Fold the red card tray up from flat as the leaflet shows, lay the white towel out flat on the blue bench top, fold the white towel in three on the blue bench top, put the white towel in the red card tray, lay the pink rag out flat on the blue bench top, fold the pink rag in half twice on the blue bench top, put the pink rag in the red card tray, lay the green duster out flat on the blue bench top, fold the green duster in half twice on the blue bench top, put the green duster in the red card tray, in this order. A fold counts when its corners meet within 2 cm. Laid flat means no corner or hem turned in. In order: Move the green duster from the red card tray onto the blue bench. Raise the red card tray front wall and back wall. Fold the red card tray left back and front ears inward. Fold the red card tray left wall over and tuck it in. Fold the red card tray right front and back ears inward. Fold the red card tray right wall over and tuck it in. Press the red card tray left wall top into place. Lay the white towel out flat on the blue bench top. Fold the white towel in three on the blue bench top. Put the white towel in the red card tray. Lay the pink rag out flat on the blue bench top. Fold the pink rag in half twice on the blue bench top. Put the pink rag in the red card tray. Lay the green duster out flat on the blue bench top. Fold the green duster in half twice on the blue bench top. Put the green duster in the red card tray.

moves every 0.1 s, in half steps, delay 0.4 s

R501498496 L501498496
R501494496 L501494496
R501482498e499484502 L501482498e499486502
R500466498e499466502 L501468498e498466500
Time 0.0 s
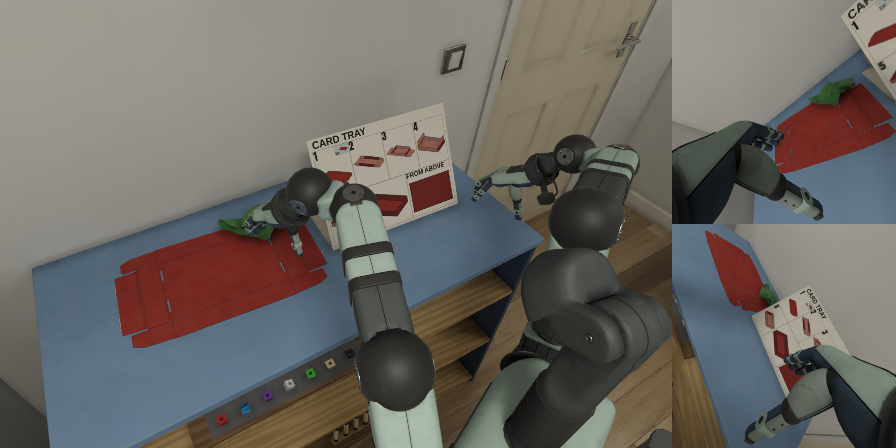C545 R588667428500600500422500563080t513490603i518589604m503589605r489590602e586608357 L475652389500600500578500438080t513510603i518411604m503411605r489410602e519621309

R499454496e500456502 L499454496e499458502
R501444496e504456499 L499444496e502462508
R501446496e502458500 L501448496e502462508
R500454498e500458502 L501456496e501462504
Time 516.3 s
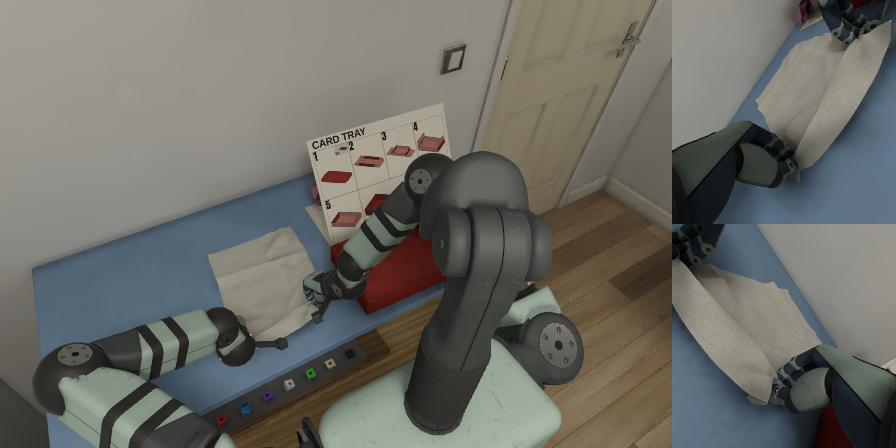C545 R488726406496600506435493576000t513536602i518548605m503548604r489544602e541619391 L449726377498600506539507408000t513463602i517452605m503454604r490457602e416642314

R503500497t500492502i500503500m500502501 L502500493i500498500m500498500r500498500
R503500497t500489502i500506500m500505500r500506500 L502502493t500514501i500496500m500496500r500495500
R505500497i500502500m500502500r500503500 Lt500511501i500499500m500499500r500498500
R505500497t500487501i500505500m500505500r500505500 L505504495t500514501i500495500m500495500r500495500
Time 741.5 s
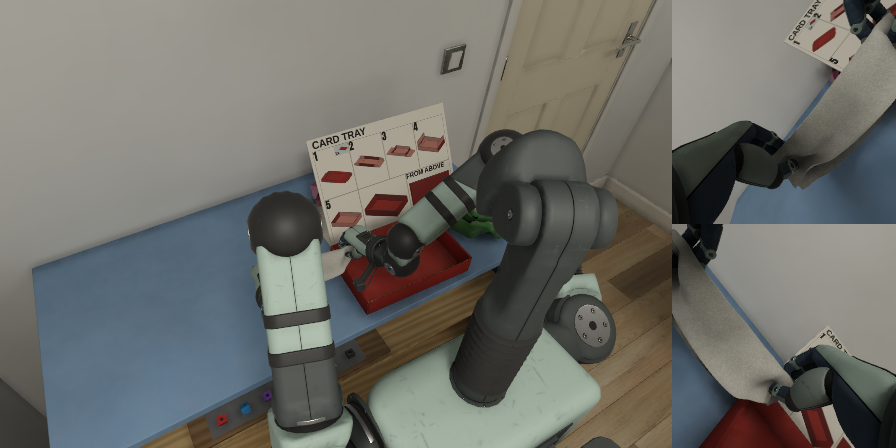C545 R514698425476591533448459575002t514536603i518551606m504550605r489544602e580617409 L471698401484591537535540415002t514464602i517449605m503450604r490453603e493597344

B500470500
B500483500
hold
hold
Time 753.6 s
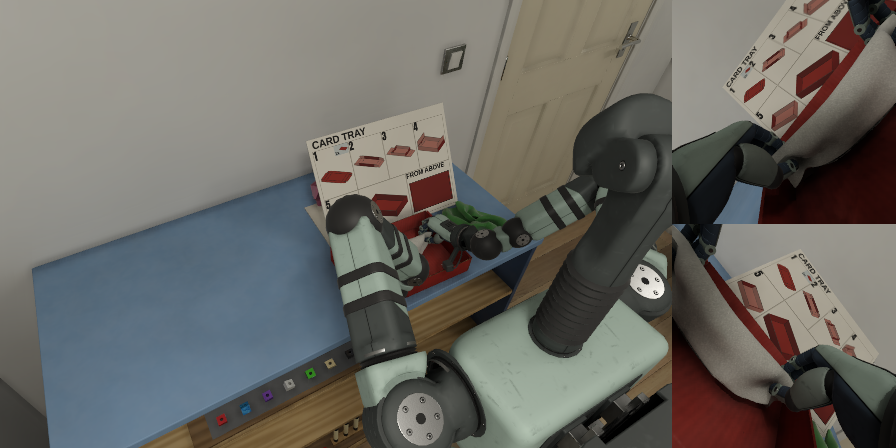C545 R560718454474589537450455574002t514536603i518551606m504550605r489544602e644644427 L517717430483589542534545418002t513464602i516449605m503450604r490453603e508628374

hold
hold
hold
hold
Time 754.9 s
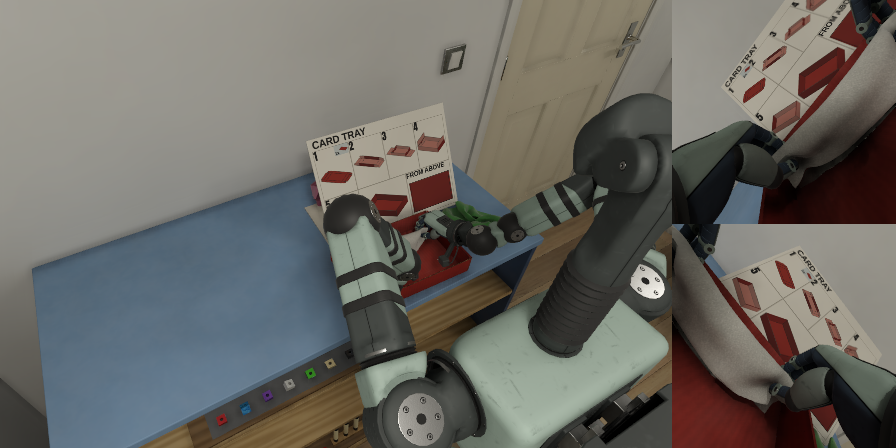C545 R558718457474589537450455574002t514536603i518551606m504550605r489544602e642644427 L515718433483589542534545418002t513464602i516449605m503450604r490453603e508627374

R498490499 L500490498
R498488500 L501488496
R502488500 L502488493
R504496491 L504492491
R506504484 L507496488
R506506482 L509500485
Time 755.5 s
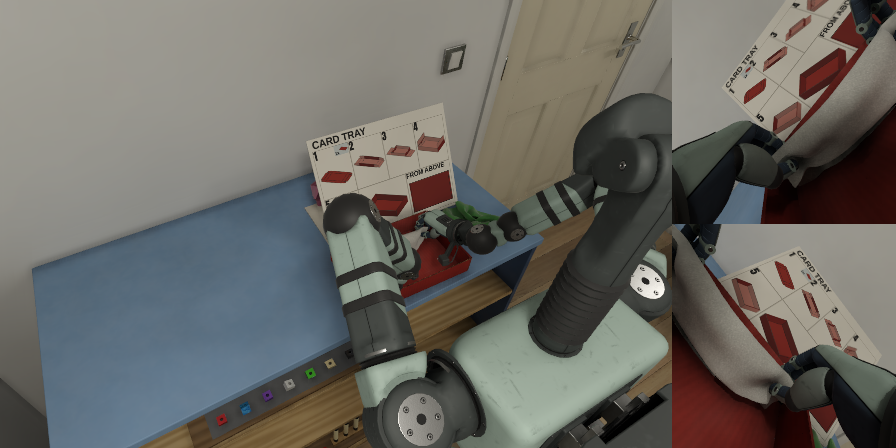C545 R558717457474589537450455574002t514536603i518551606m504550605r489544602e643643427 L515716433483589542534545418002t513464602i516449605m503450604r490453603e508626374

R505506480 L508500483
R509508477 L508500482
R511506477 L509500479e499508502
R513506476500500498500 L511500477498500500500
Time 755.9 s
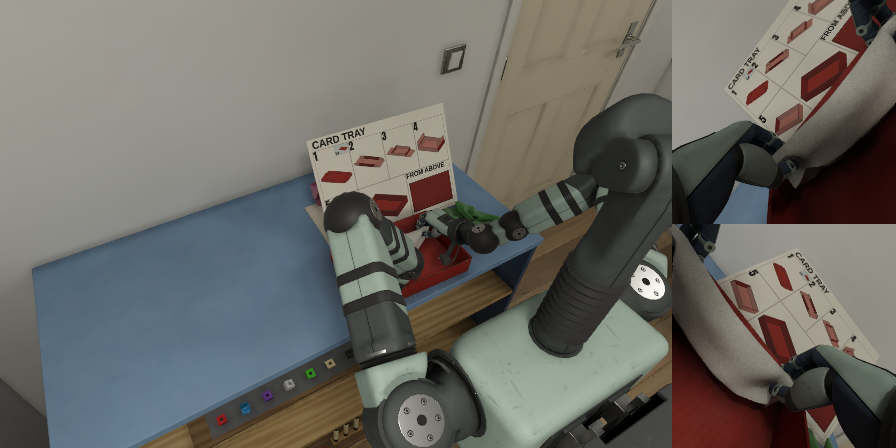C545 R559717456474589537450455574002t514536603i518551606m504550605r489544602e644644427 L516715432483589542534545418002t513464602i516449605m503450604r490453603e508626374

R511508477 L511502477498500499500
R511510477 L511502477
R507508480 L509500479
R503504489 L502502491
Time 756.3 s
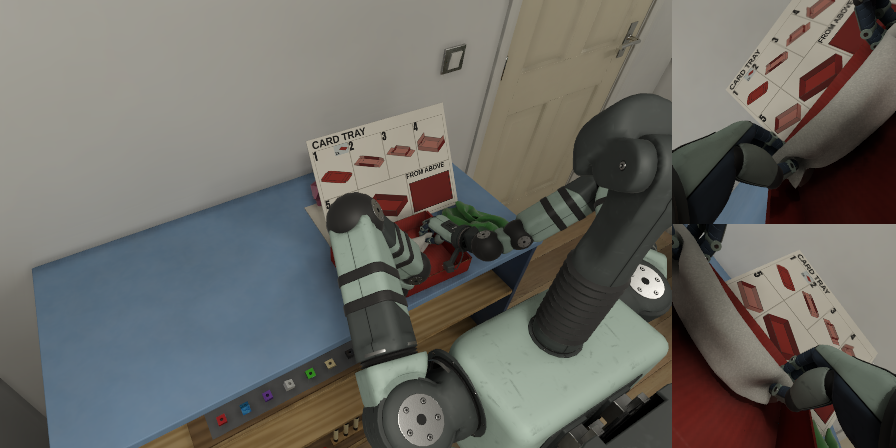C545 R561718452474589537450455574002t514536603i518551606m504550605r489544602e644645427 L518716428483589542534545417002t513464602i516449605m503450604r490453603e509627374

R498500500 L496504501
R494500508502500501500 L493506504502500501500
R492500508 L493506506
R492500510 L492506510
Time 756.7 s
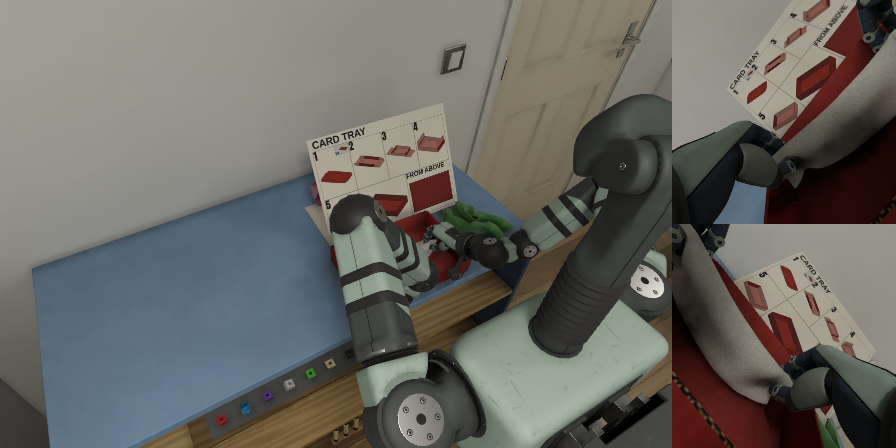C545 R563720448475590537449456574002t514536603i518551606m504550605r489544602e644647427 L520716424484590541534544417002t513464602i516449605m503450604r490453603e510628375

R493500512 L491504513
R491500513 L491506513
R491500515e498502500 L491506513
R493500512 L492506510
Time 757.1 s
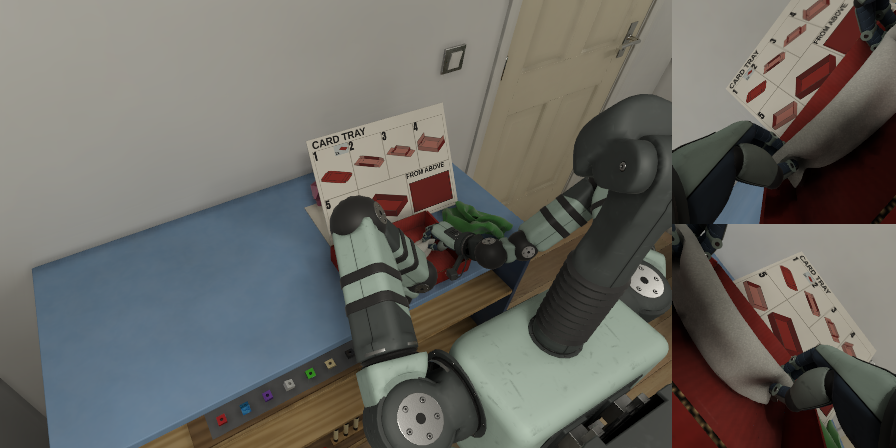C545 R562721450474589537450455574002t514536603i518551606m504550605r489544602e643647427 L519718426483589542534545417002t513464602i516449605m503450604r490453603e510629375

R496504509498500499500 L494506508500500498500
R496506507 L496506507498500499500
R495504505 L495504505
R497502503 L496502501
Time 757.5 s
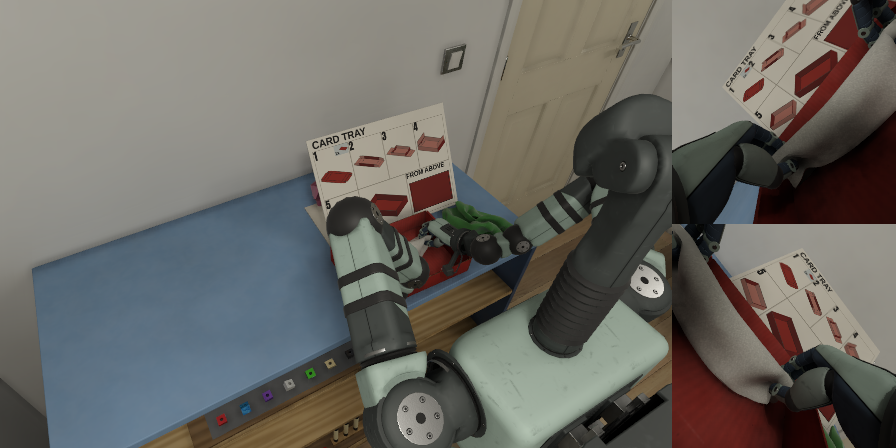C545 R560721454474589538450455574002t514536603i518551606m504550605r489544602e642647428 L517719430483589542534545417002t513464602i516449605m503450604r490453603e508629375

hold
hold
hold
hold
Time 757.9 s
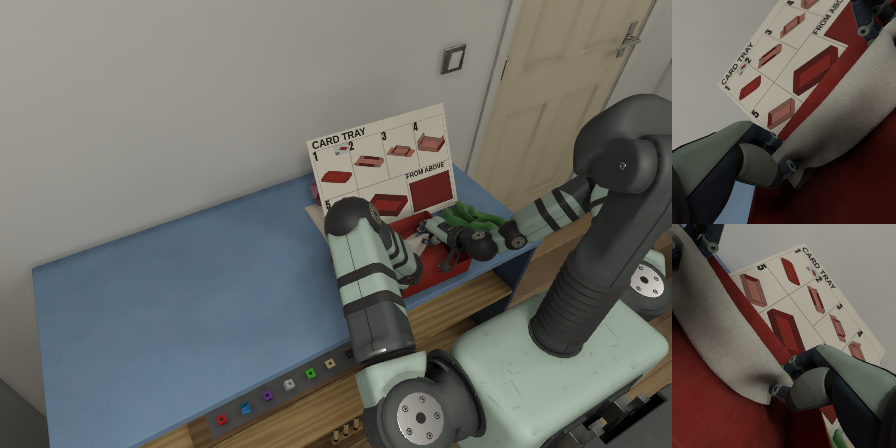C545 R559722456475590537450456574002t514536603i518551606m504550605r489544602e641646428 L516721432483590541534544417002t513464602i516449605m503450604r490453603e508629375

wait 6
R501500489493500496500 L502500491498500499500
R504498483487500491500 L507502486
R505496480485500489500 L508502483496500499500
R508494482485500489500 L509500485495500497500
R506492490483500488500 L504496491495500497500
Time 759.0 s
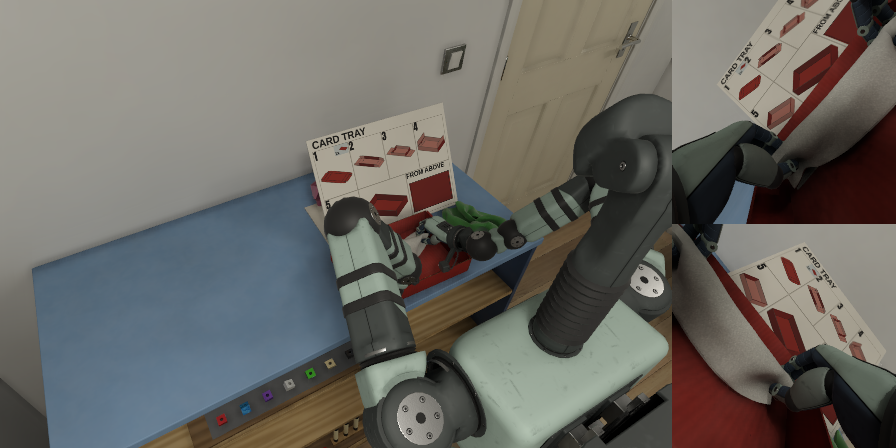C545 R559722456475590536449457574002t514536603i518551606m504550605r489544602e642646428 L516721432483590540534544417002t513464602i516449605m503450604r490453603e508629375

R502490500480500484500 L501494496495500497500
R499490502480500484500 L500492498495500497500
R498492500480500484500 L500490498495500497500
R498490499480500484500 L500490498495500497500
